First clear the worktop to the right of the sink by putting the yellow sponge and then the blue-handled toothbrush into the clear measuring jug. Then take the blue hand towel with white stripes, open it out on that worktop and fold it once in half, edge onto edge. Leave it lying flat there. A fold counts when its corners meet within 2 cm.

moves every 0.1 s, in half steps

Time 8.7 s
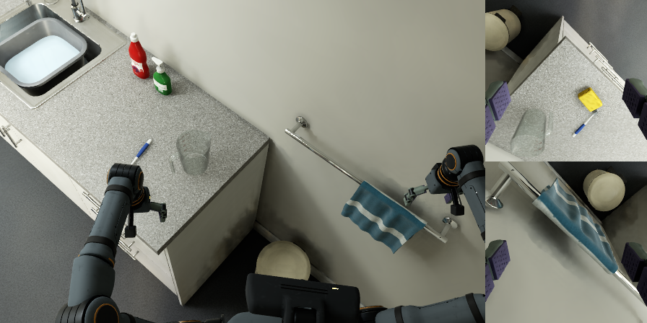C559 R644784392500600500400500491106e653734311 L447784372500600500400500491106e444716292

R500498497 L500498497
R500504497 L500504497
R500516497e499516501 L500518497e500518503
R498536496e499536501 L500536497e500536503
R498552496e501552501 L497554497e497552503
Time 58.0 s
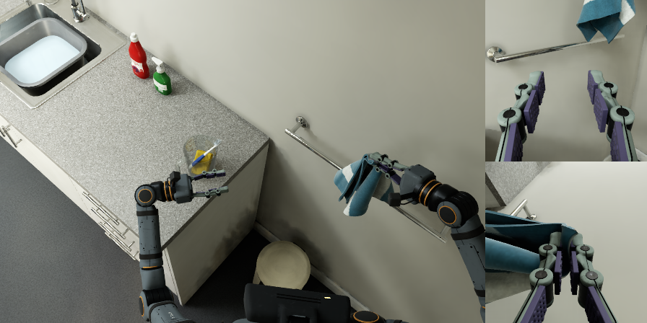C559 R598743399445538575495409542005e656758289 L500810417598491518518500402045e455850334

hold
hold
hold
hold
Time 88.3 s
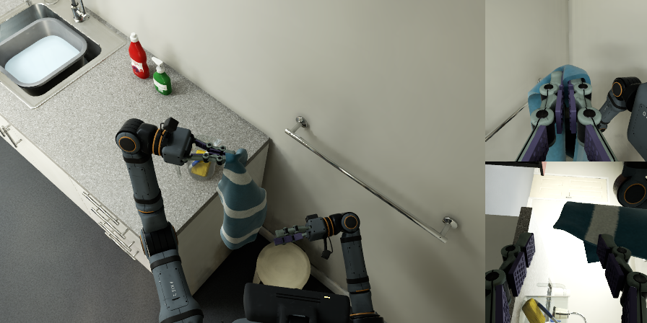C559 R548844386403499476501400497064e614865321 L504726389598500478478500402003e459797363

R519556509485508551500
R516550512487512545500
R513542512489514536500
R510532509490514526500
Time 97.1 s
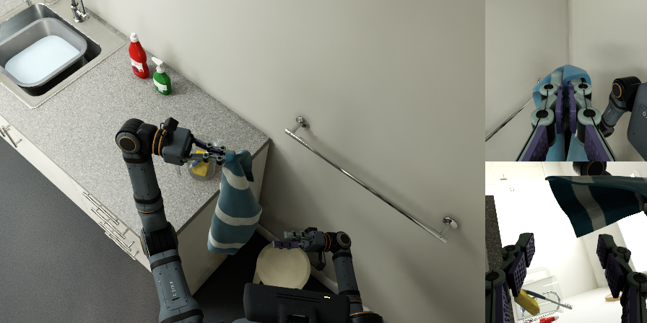C559 R552856389408462488537407505064e609867315 L504726389598500478478500402003e459797363

hold
hold
hold
hold
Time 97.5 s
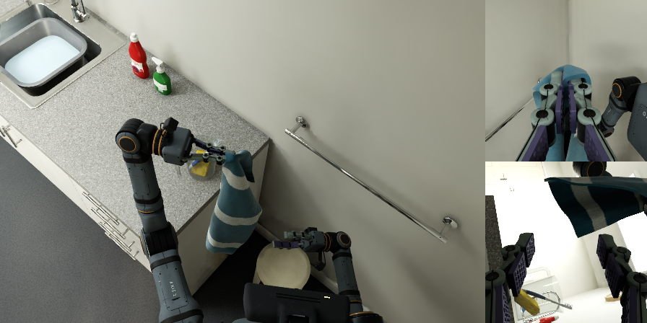C559 R552856389408462488537407505064e609867315 L504726389598500478478500402003e459797363

hold
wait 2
R500496503513506503500 L505498497500498500500
R501496508530512508500 L510498498501494501500
R502496515552522514500 L515498498504490501500
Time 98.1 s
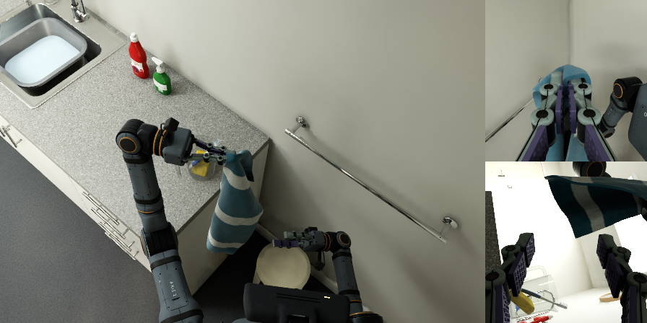C559 R552856389408462488539408498064e609867315 L504726389598500479479500402003e460797363

R503496521568530520500 L521498497507486501500
R502496525578536524500 L525498498507482501500
R500496524584540523500 L531498498507480501500
R500494524584542523500 L535498499510476501500
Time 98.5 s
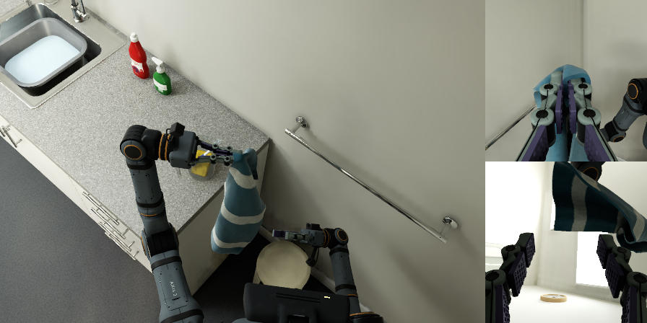C559 R552856394411456488544425452064e606867320 L509726389599502489489504401003e460799363

R500494524584544523500 L541498499511474502500
R499492523582546525500 L547496501513468503500
R499492523582548525500 L551498502513466503500
R497492521582550525500 L554498502514464502500
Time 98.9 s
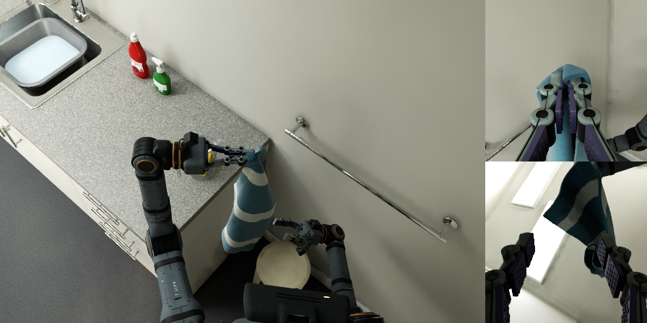C559 R552855398414450488536459416064e603866326 L515726389600503504504510401003e463802364

R497492521581550523500 L555498501514464502500
R497490521579552525500 L554498499517462502500
R497490521578554526500 L554498499519464503500
R496490520577556525500 L550496501520466504500
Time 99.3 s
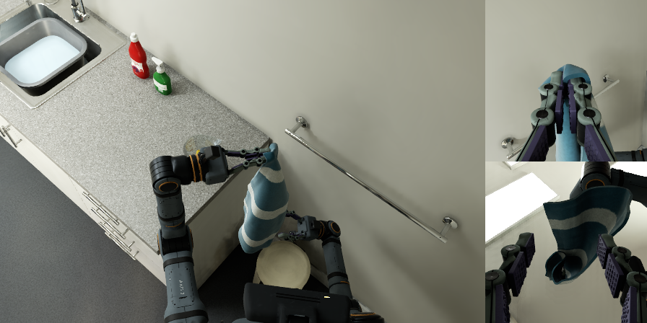C559 R552854402419443487505515401064e600864331 L526727390596503528527521406003e471805366

R494488519577556525500 L545496500517470505500
R495488517574556525500 L541498499513472503500
R494486516572556524500 L535498499510476501500
R494488513564552522500 L530498500506480500500
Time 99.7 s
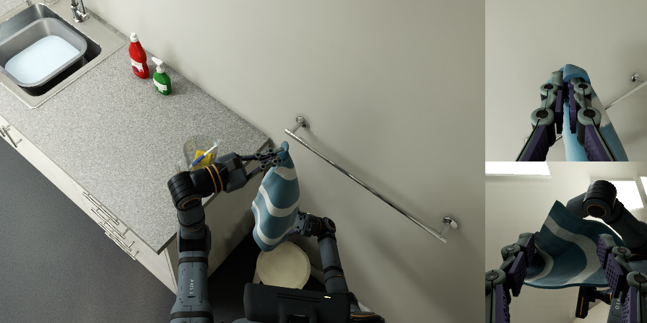C559 R551852406424437487469554422064e597862336 L534726391590502544542529414003e484806367

R494488510555546519500 L525498498503482500500
R495490509541536514500 L518498497501486499500
R496492504530526511500 L514498496500488497500
R499494501516516506500
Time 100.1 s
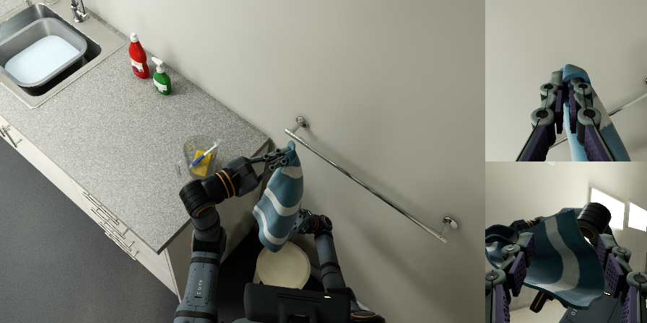C559 R550851408427434486447569450064e595861339 L538726391585500552550530418003e494806366

hold
hold
hold
hold
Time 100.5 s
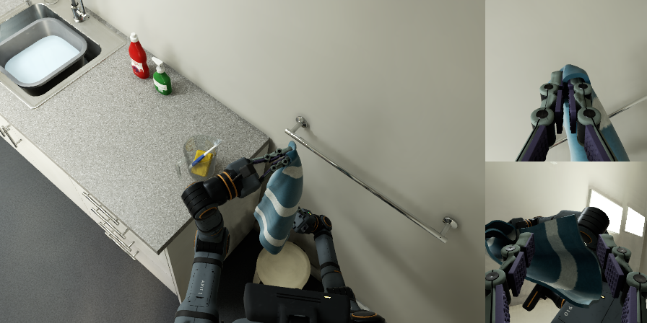C559 R550851408427433487445569453064e595861339 L538726391585500553551529419003e495806366

hold
hold
hold
hold
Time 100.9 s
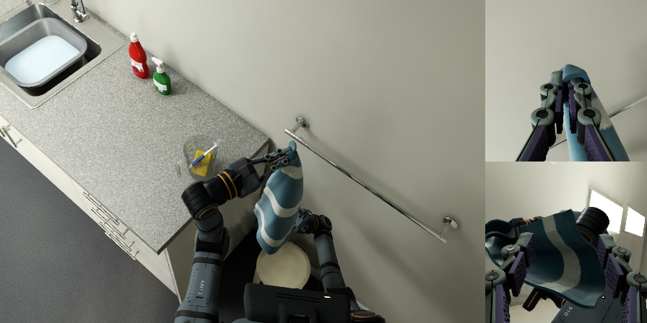C559 R550851408427433487445569453064e595861339 L538726391585500553551529419003e495806366

hold
hold
hold
hold
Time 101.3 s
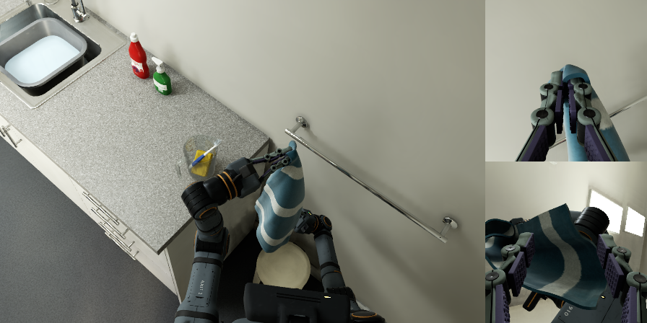C559 R550851408427433487445569453064e595861339 L538726391585500553551529419003e495806366

hold
hold
hold
hold
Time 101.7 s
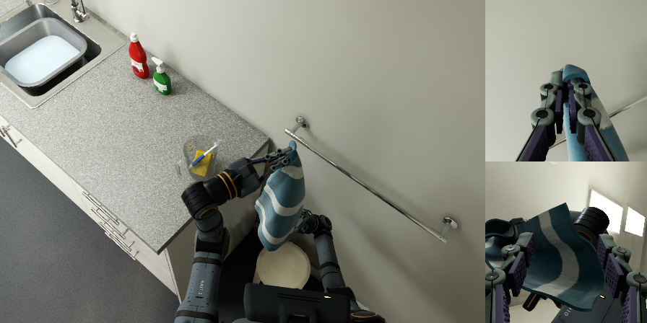C559 R550851408427433487445569453064e595861339 L538726391585500553551529419003e495806366

hold
hold
hold
hold
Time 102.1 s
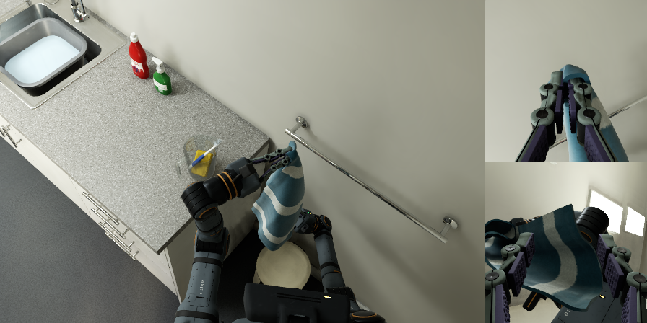C559 R550851408427433487445569453064e595861339 L538726391585500553551529419003e495806366

hold
hold
hold
hold
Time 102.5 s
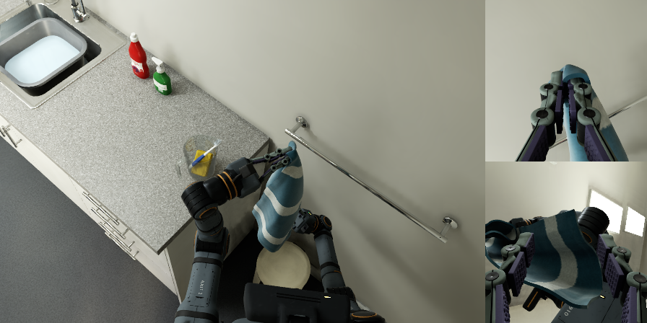C559 R550851408427433487445569453064e595861339 L538726391585500553551529419003e495806366

hold
hold
hold
hold
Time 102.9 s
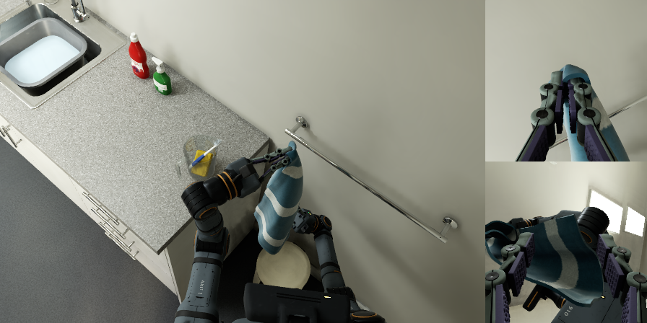C559 R550851408427433487445569453064e595861339 L538726391585500553551529419003e495806366

hold
hold
hold
hold
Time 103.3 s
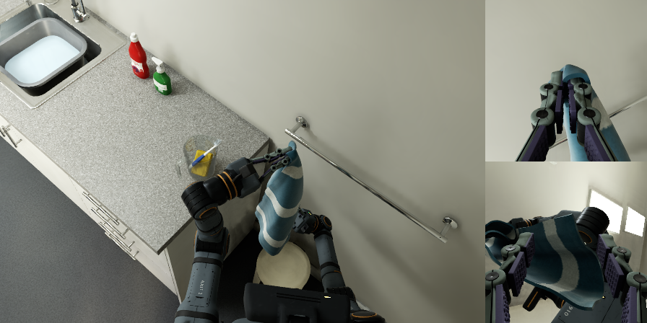C559 R550851408427433487445569453064e595861339 L538726391585500553551529419003e495806366

hold
hold
hold
hold
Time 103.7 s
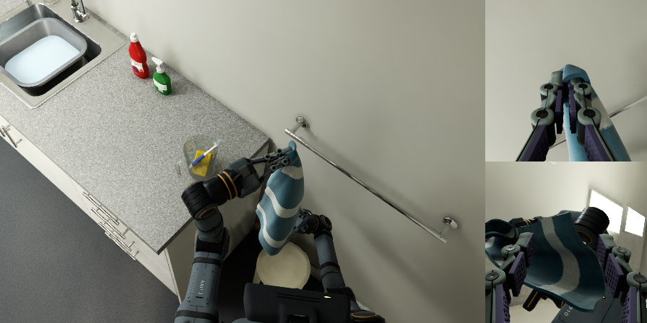C559 R550851408427433487445569453064e595861339 L538726391585500553551529419003e495806366

hold
hold
hold
hold
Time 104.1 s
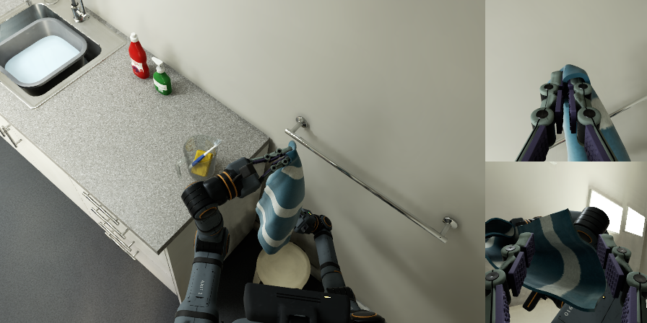C559 R550851408427433487445569453064e595861339 L538726391585500553551529419003e495806366

hold
hold
hold
hold
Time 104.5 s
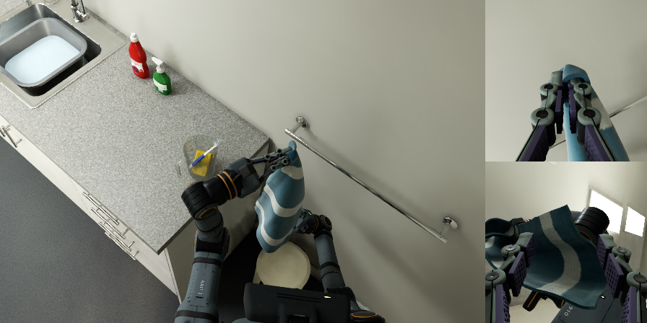C559 R550851408427433487445569453064e595861339 L538726391585500553551529419003e495806366

hold
hold
hold
hold
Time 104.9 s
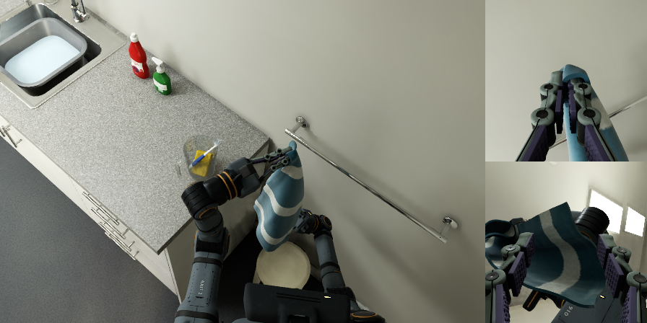C559 R550851408427433487445569453064e595861339 L538726391585500553551529419003e495806366

hold
hold
hold
hold
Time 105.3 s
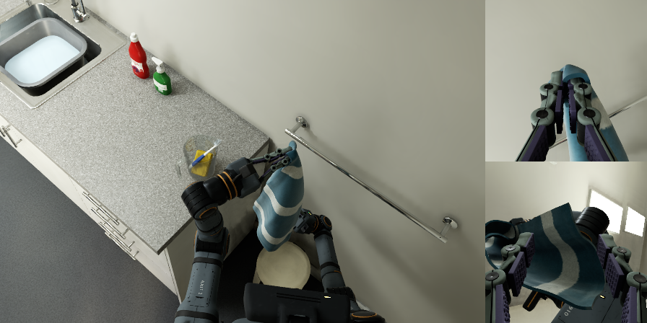C559 R550851408427433487445569453064e595861339 L538726391585500553551529419003e495806366

hold
hold
hold
hold
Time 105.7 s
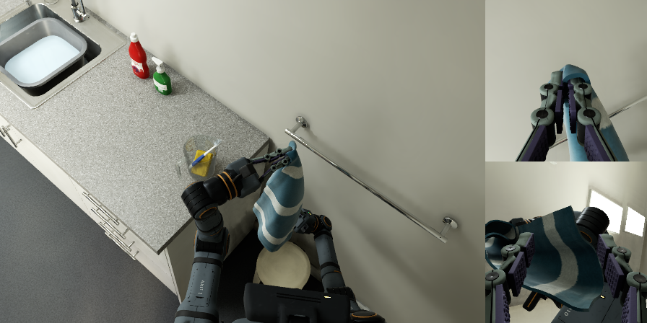C559 R550851408427433487445569453064e595861339 L538726391585500553551529419003e495806366

hold
hold
hold
hold
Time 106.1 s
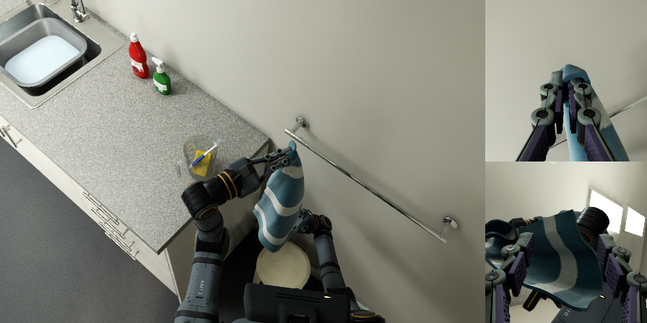C559 R550851408427433487445569453064e595861339 L538726391585500553551529419003e495806366

hold
hold
hold
hold
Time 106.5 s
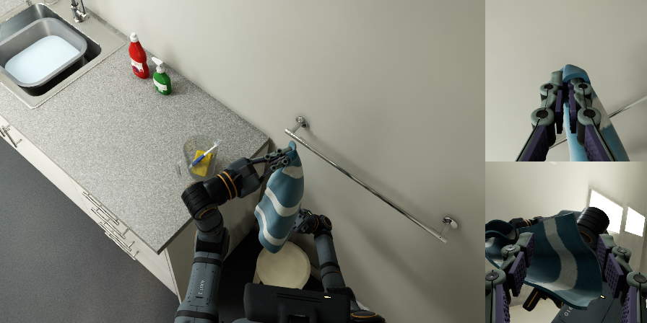C559 R550851408427433487445569453064e595861339 L538726391585500553551529419003e495806366

hold
hold
hold
hold
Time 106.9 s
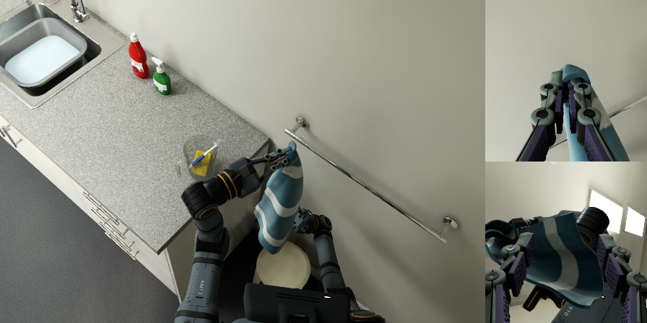C559 R550851408427433487445569453064e595861339 L538726391585500553551529419003e495806366

hold
hold
hold
hold
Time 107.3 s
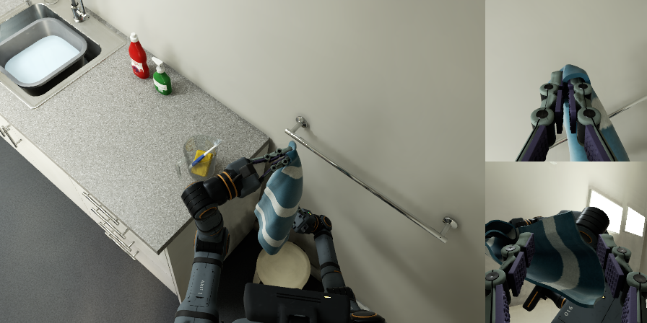C559 R550851408427433487445569453064e595861339 L538726391585500553551529419003e495806366

hold
hold
hold
hold
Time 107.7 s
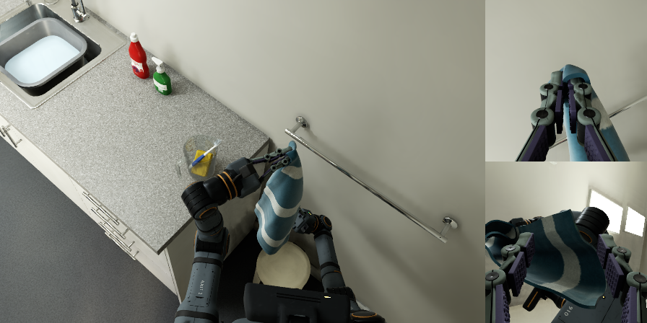C559 R550851408427433487445569453064e595861339 L538726391585500553551529419003e495806366

hold
hold
hold
hold
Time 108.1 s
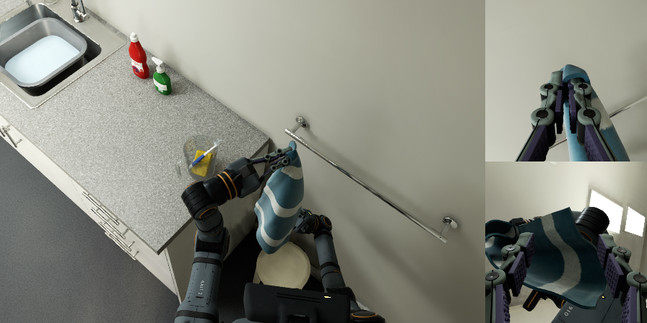C559 R550851408427433487445569453064e595861339 L538726391585500553551529419003e495806366

hold
hold
hold
hold
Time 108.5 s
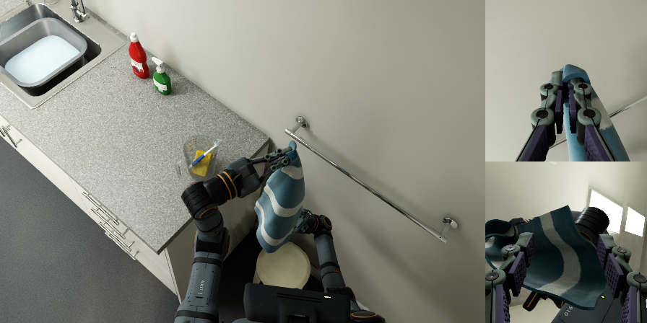C559 R550851408427433487445569453064e595861339 L538726391585500553551529419003e495806366

hold
hold
hold
hold
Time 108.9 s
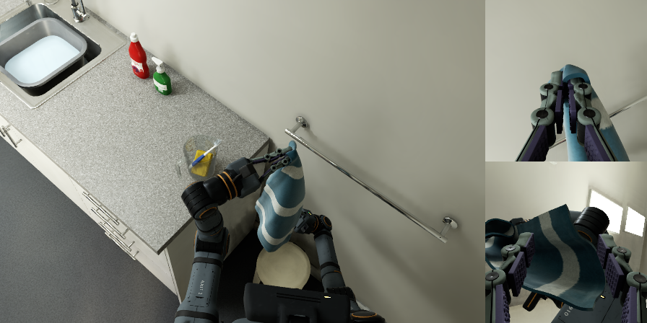C559 R550851408427433487445569453064e595861339 L538726391585500553551529419003e495806366

R487486497503498505500
R474472493505496510500
R458454490508494515500
R448442486510492519500
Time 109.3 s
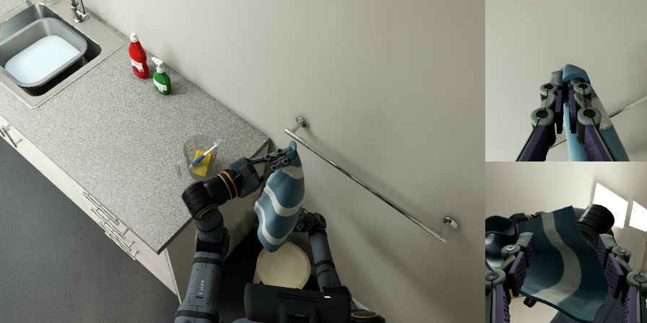C559 R546846408432429483442567454064e592860340 L538726391585500553551529419003e495806366

R442434484511490523500
R444430482511490523500
R451436483510490522500
R459442483507492519500
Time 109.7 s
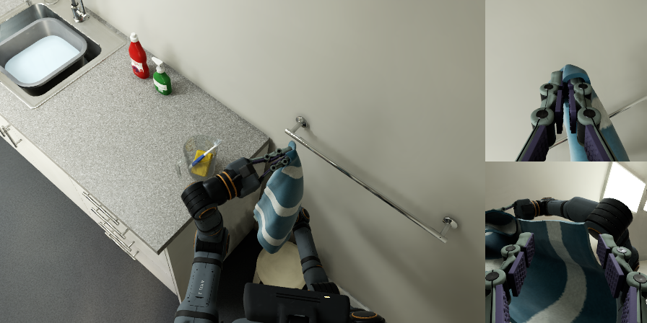C559 R537836406442423475436562455064e582858342 L538726391585500553551529419003e495806366

R469454486505494515500
R479466487505496510500
R488480492503498505500
hold
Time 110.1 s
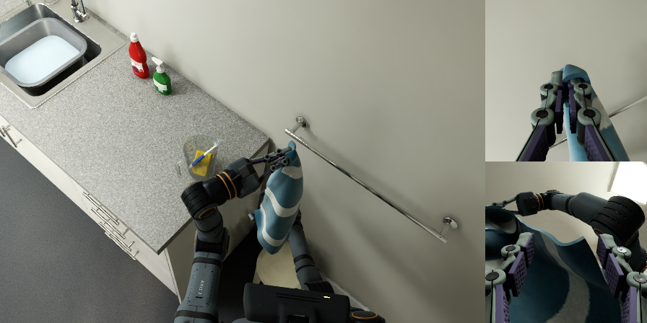C559 R532830404449419471433559454064e578857342 L538726391585500553551529419003e495806366

R498496496
hold
hold
hold
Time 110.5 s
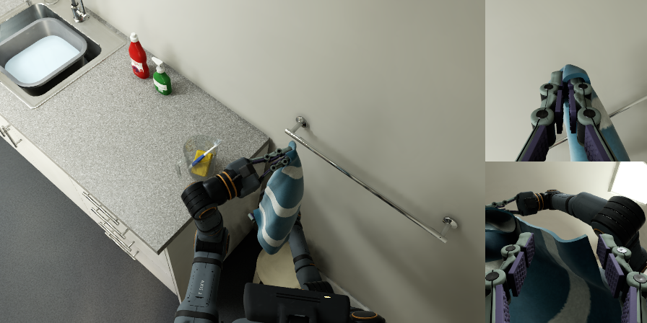C559 R532830404449419471433559454064e577857342 L538726391585500553551529419003e495806366

hold
hold
hold
hold
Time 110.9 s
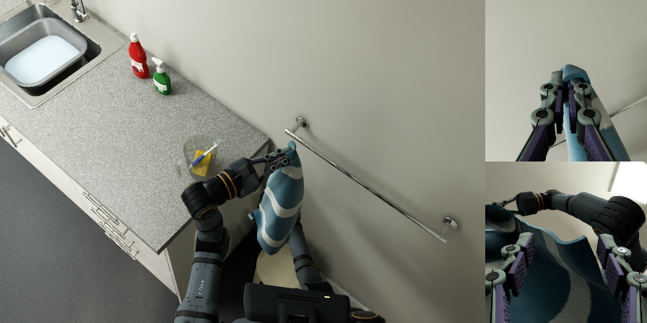C559 R532830404449419471433559454064e577857342 L538726391585500553551529419003e495806366

hold
hold
hold
hold
hold
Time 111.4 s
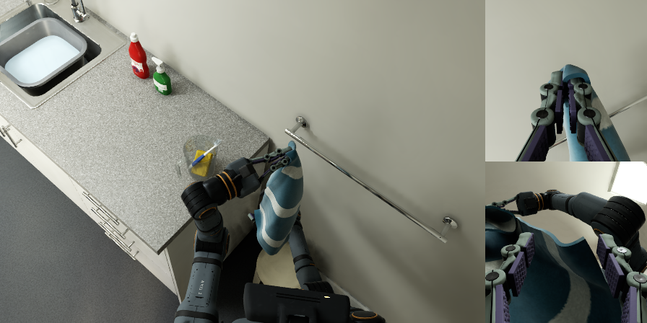C559 R532830404449419471433559454064e577857342 L538726391585500553551529419003e495806366

hold
hold
hold
hold
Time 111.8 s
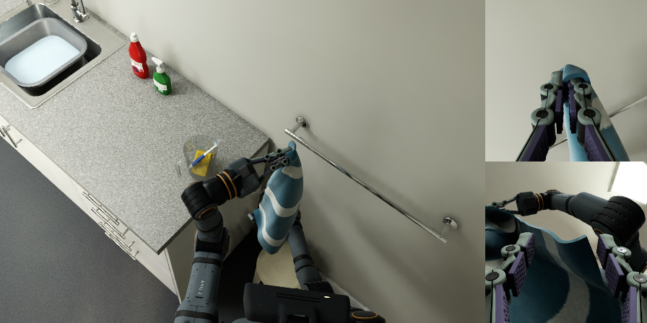C559 R532830404449419471433559454064e577857342 L538726391585500553551529419003e495806366

hold
hold
hold
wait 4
R494502495
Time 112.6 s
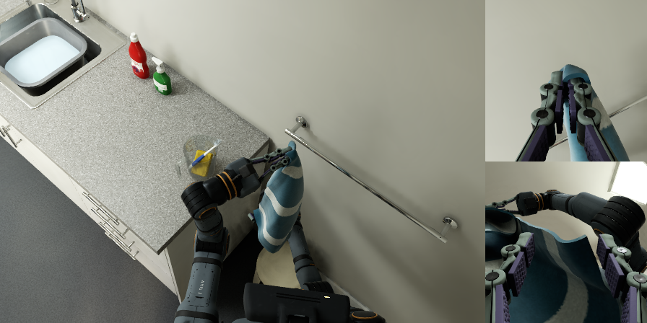C559 R532830404449419471433559454064e577857342 L538726391585500553551529419003e495806366

R487504491
R482506490
R485504490
R491502492
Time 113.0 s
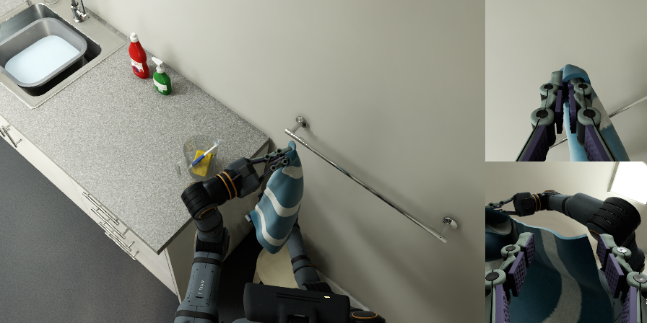C559 R530831403449419471433559454064e576857342 L538726391585500553551529419003e495806366

hold
hold
hold
R500498497
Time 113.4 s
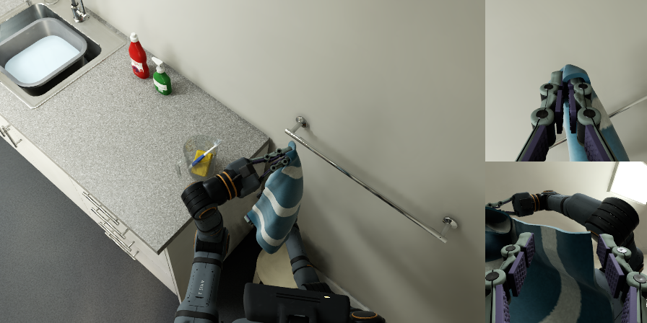C559 R529831402449419471433559454064e576857341 L538726391585500553551529419003e495806366

hold
hold
R500498497
hold
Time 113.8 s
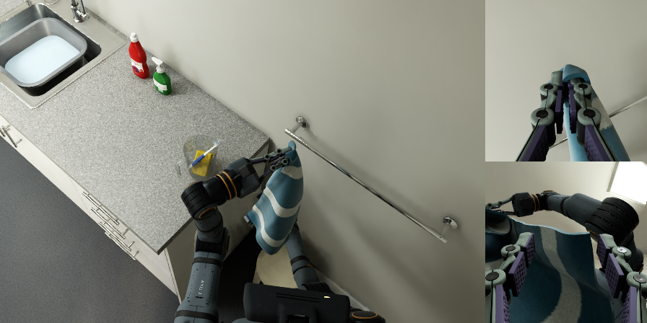C559 R529831402449419471433559454064e576857341 L538726391585500553551529419003e495806366

hold
hold
hold
hold
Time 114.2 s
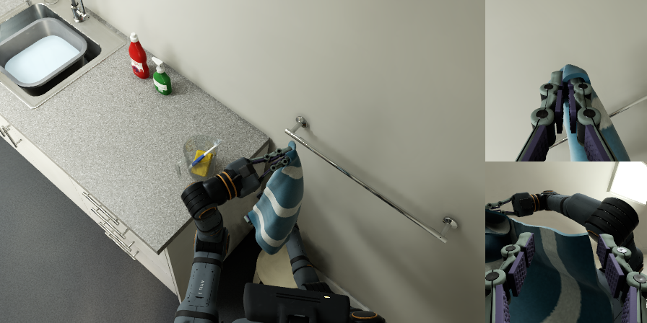C559 R529831402449419471433559454064e576857341 L538726391585500553551529419003e495806366

hold
hold
hold
hold
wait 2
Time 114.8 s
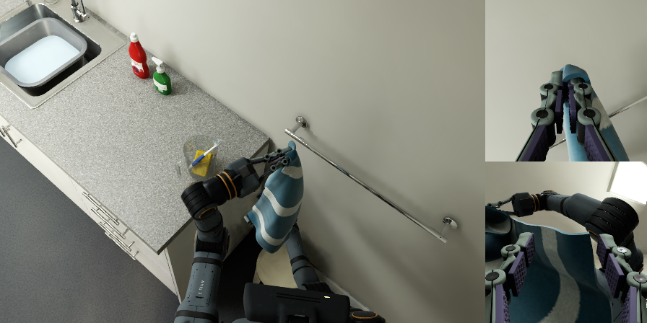C559 R529831402449419471433559454064e576857341 L538726391585500553551529419003e495806366

hold
hold
hold
hold
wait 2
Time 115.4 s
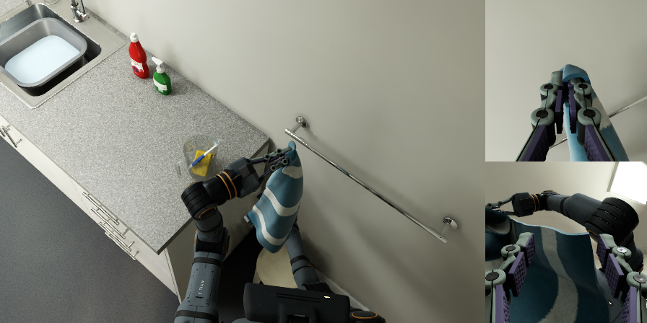C559 R529831402449419471433559454064e576857341 L538726391585500553551529419003e495806366

hold
hold
hold
hold
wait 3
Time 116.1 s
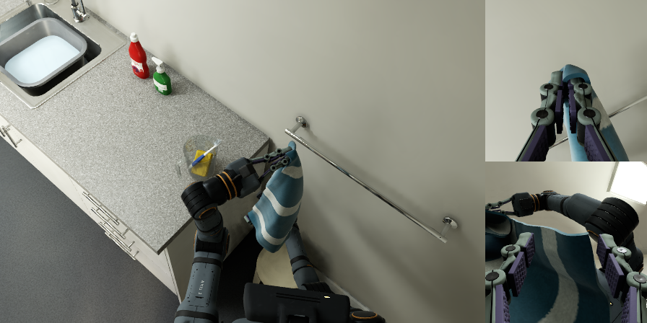C559 R529831402449419471433559454064e576857341 L538726391585500553551529419003e495806366

hold
hold
hold
hold
R500498497500500500534
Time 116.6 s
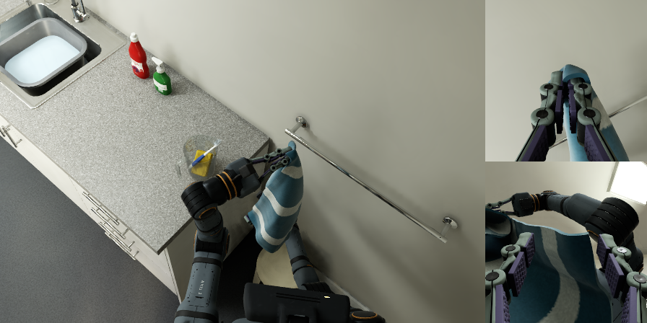C559 R529831402449419471433559454064e576857341 L538726391585500553551529419003e495806366

hold
hold
hold
hold
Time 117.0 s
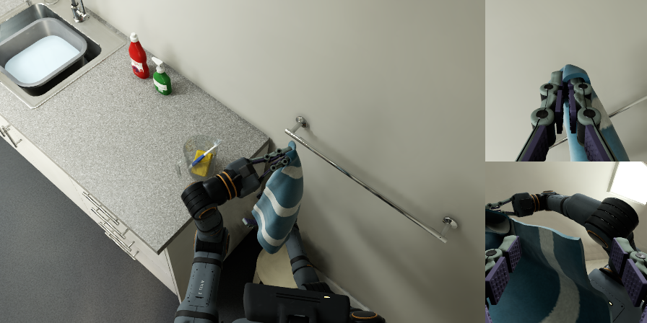C559 R529831402449419471433559454095e576857341 L538726391585500553551529419003e495806366

hold
hold
hold
hold
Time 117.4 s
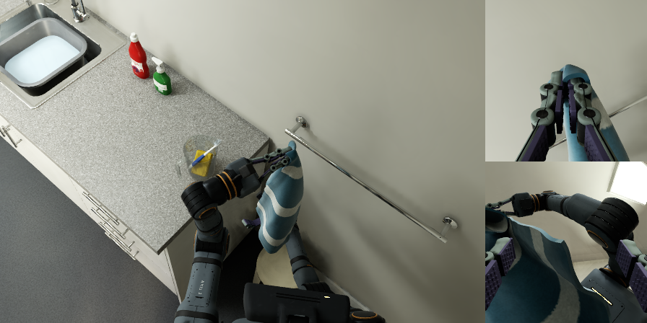C559 R529831402449419471433559454098e576857341 L538726391585500553551529419003e495806366

hold
hold
hold
hold
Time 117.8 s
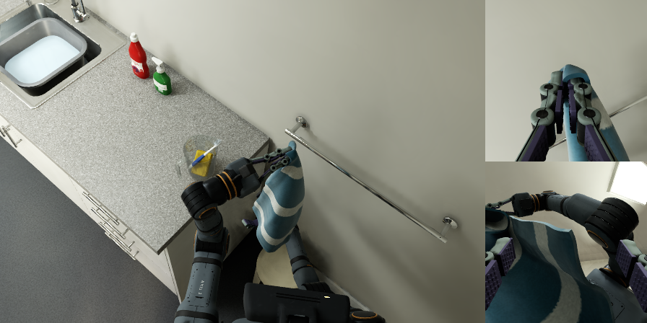C559 R529831402449419471433559454098e576857341 L538726391585500553551529419003e495806366

hold
hold
hold
hold
